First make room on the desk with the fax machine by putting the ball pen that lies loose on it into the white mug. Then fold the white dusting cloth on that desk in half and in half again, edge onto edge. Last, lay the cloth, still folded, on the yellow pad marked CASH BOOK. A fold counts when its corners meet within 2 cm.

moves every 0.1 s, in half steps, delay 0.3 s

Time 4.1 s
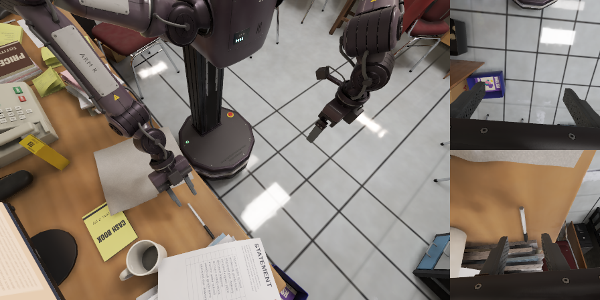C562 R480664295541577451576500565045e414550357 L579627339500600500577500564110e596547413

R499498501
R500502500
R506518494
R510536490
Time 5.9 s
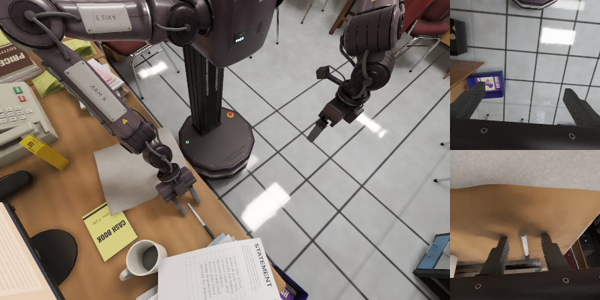C562 R482677291541577451576500565041e413563349 L579626340500600500577500564110e595547413

R501500501499500499494
hold
R500500503500500500494
hold
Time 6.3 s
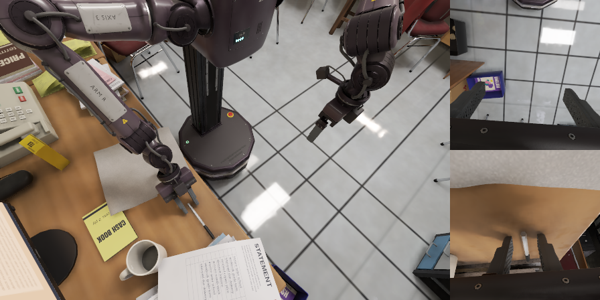C562 R482677291542577451576500565027e413563349 L579626340500600500577500564110e595547412

R500500503500500500494
hold
R500500503500500500494
hold
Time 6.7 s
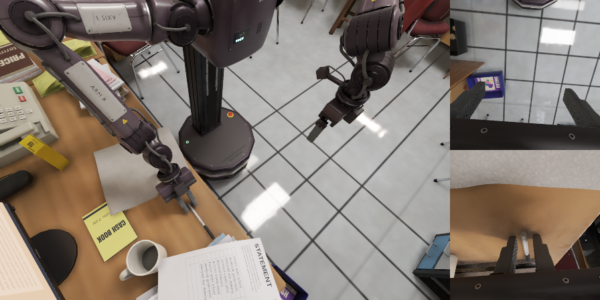C562 R482677291542577451576500565017e413563349 L579627340500600500577500564110e596547412

R501500501500500500497
hold
R501500501500500500497
hold
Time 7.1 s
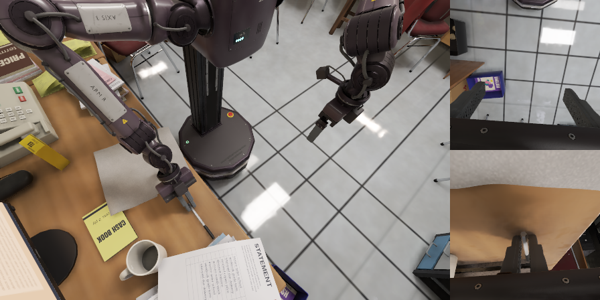C562 R482677291542577451576500565008e413563349 L579626340500600500577500564110e596547413

hold
hold
R494478509
R487454516
R483432517501498504500
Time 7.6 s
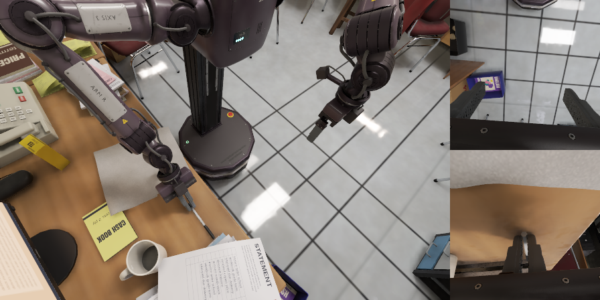C562 R482677291542577451576500565007e413563349 L579626340500600500577500564110e595547413

R485420513504492507500
R486416492513482515500
R487418470521472527500e526448517
R485418458526466534500e539458488
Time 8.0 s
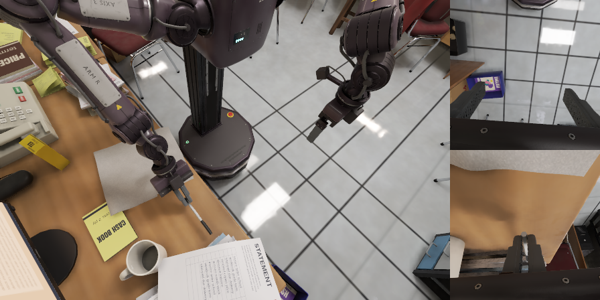C562 R479664294541578453575501567007e414550357 L579626340500600500577500564110e596547413

R485418452526464537500e558460467
R484418453524462541500e580458453 L500500503
R483420458522460544500e591466447
R481424459519460544500e599474445
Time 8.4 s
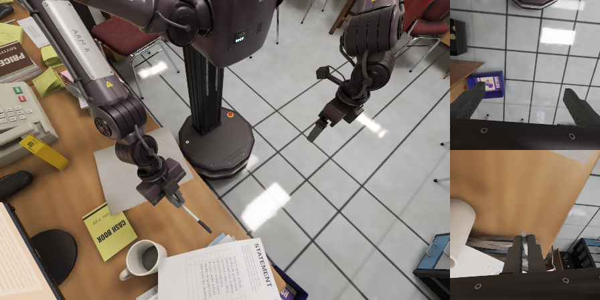C562 R475647285529593477556503583007e423539357 L579626339500600500577500564110e595547412

R477430461516462547500e607478448
R474432463513462547500e617484452
R473436462510460547500e617496458
R471444458506460548500e596518454
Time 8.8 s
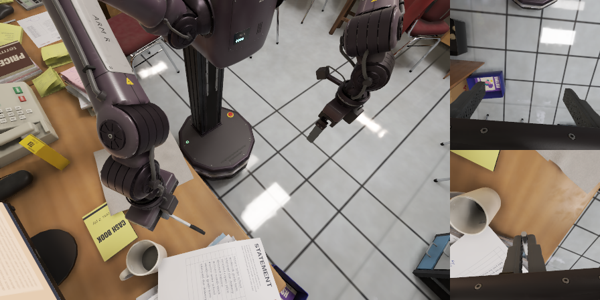C562 R470630276499600496527504596007e443531347 L579627340500600500577500564110e596547413

R467454454502460549500e567536451
R460464449499460550500e548540457
R456470448495462548500e536536466
R459474451492464545500e525528477
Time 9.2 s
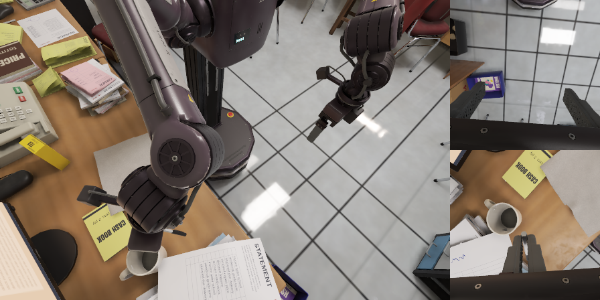C562 R464618266465593496496503600007e462534338 L579627340500600500577500564110e596547413

R467478456492468540500e518520484
R481486476495480523500e514512489
R494492494e508506494
R499496501e507506496
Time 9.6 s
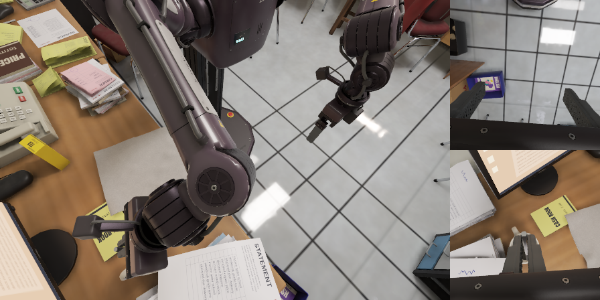C562 R456613255439577480468500595007e467539333 L579627340500600500577500564110e596547413

Re508506494
R500498503499500501500
R500498503
R499510504
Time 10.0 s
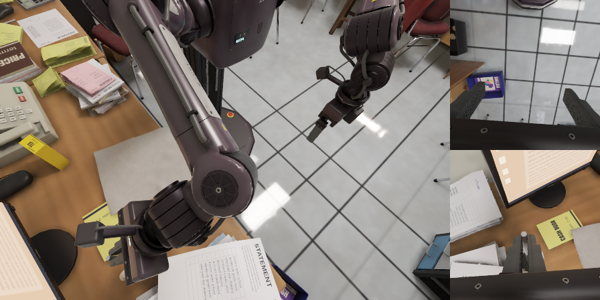C562 R455612253437575477466500594007e467539333 L579627340500600500577500564110e596547413

R499528504
R499550504
R500566503
R500576503
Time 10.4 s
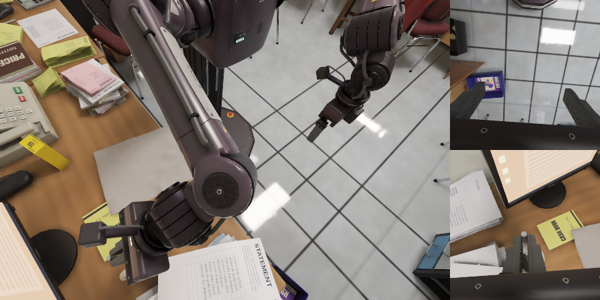C562 R455615253437574477465500594007e467540332 L579627340500600500577500564110e596547413

R500578503
R500574506
R500566506
R500552503
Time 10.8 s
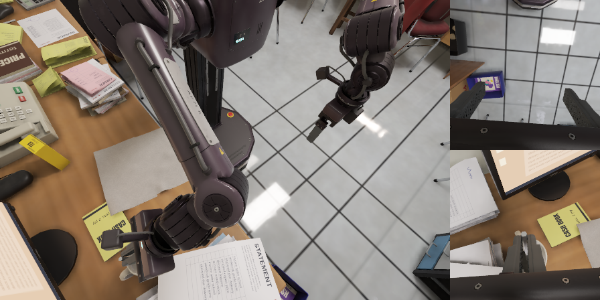C562 R455632253437574477466500594007e467547328 L579627340500600500577500564110e596547413

R500536503
R500520503
R500508503
hold
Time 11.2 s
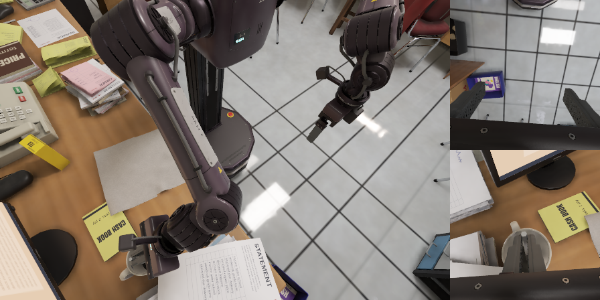C562 R455644253437574477466500594007e469553324 L579627340500600500577500564110e596547413

hold
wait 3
R500494506
hold
R500496506
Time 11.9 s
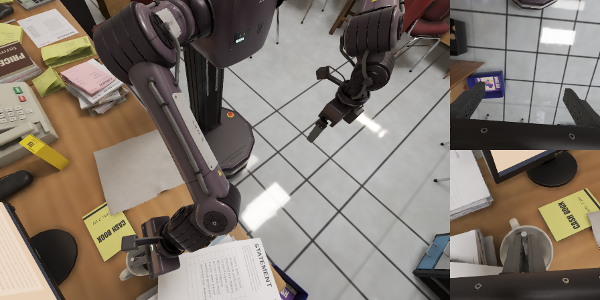C562 R455646253437574477465500594007e469553324 L579627340500600500577500564110e596547413

hold
hold
R500496503500500500528
hold
hold
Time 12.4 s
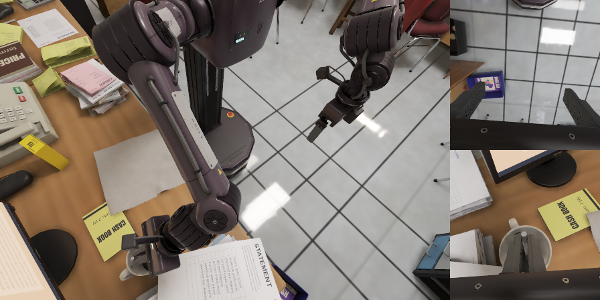C562 R455645254437574477465500594007e469553324 L579627340500600500577500564110e596547413

hold
hold
hold
R499498504
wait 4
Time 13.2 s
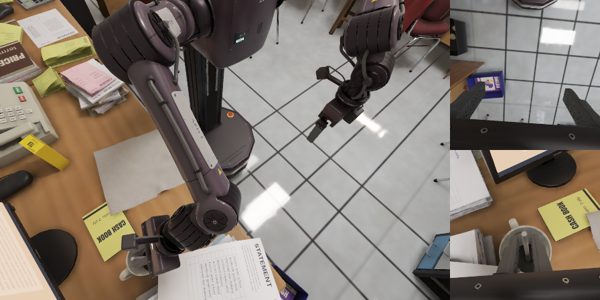C562 R455645254437574477465500594031e468553324 L579627340500600500577500564110e596547413

hold
hold
R510482507500500500540 L479522499494524509460e508508500
R520466511500500500540 L458548495490550518460e521520501
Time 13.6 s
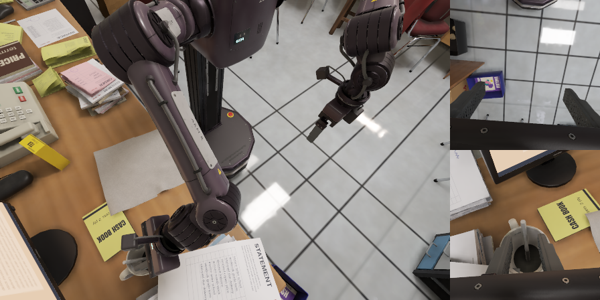C562 R455645254437574477465500594035e468553324 L579627340500600500577500564110e596547413

R526454520500500497540 L448564496487564524460e525534497
R524454527501500496540 L441566495486570526500
R517462537504498493540 L435566495482572527500
R506472548506498489540 L431564494476572527460
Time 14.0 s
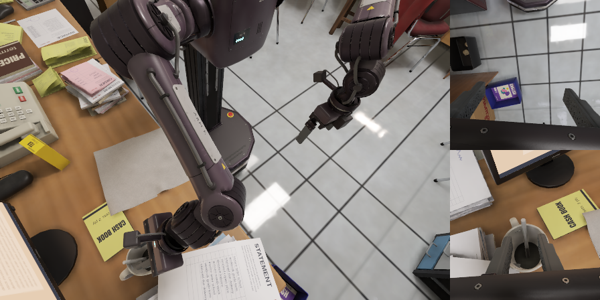C562 R459639256438575477465500594035e468549326 L572636338488599496592513537110e600551413

R488490561507498484540 L431560496472570526500
R475508571510496482537e418482529 L429556498468568527500e511546491
R468518575510496479500e417486536 L428552499465566527500
R467520574510496479500e423486542 L426546501459564527500
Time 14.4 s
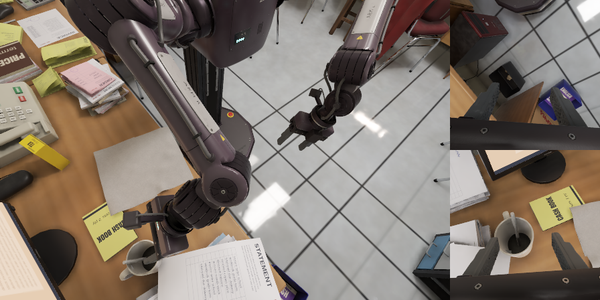C562 R460634265445581479464500593088e458542331 L557650336465594493592533480070e604561411

R468522572510496479500e425490545 L426542501454560527500
R468522572510496479500e421502546 L429538501449556526500
R467522574511494480500e417512550 L428534502446552526500
R467522574513494479500e426514556 L429530503442548525500
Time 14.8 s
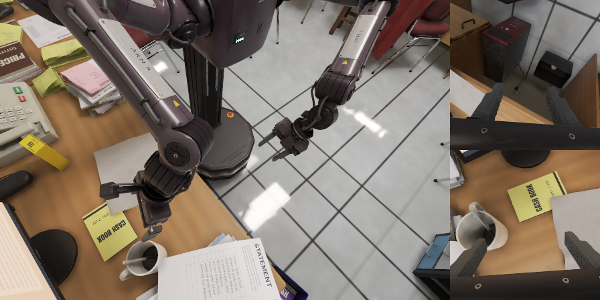C562 R453639281459590483460499592110e439539342 L540661336443581490562535430060e606571410

R468520575511496477500e438506563 L432524503435542523500
R467518574510496479500e444508566 L435520503431536522500
R467520574511496480500e452504565 L441516503428530519500
R468524572511496480500 L445514502427524515500
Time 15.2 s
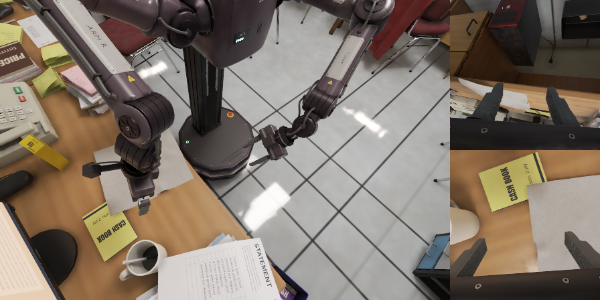C562 R446644297476596489456499590110e422541356 L525668336424563483526505404060e607584409

R468526570510496482500 L451512502424516512500
R469528565508496483500 L458508503422510508500
R472532557506496486500 L466508503419504502500e495576520
R475538548504498490500 L473508504421498498500e495584528
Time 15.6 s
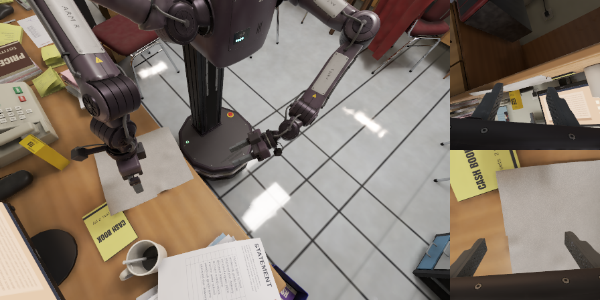C562 R438651314493600497452499588110e414540371 L511672337413537468509448415060e606597410

R478544537503500494500 L484512504422490491500e492580531
R482546527 L493512504424484487500e489576534
R485542521 L499512507425478482500e482576536
R487534518500500500500 L503512508431476482500e478570534
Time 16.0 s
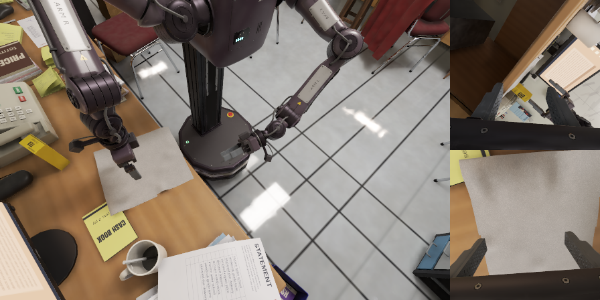C562 R433659323500600500451500587110e411540377 L506674337414517452508412454060e605613415

R493518513 L503508508459486488500e482546521
R497504506 L501502504486494494500
hold
hold
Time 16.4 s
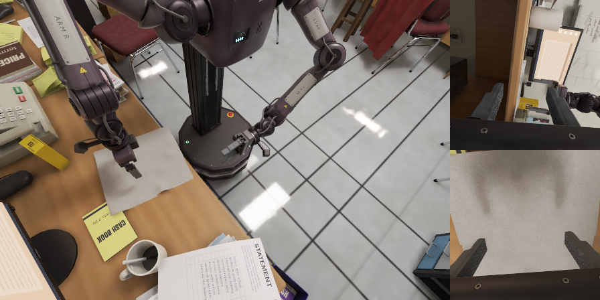C562 R430666327500600500451500587110e410543376 L506676338423500436500400500060e602627422

hold
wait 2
L499496504
hold
hold
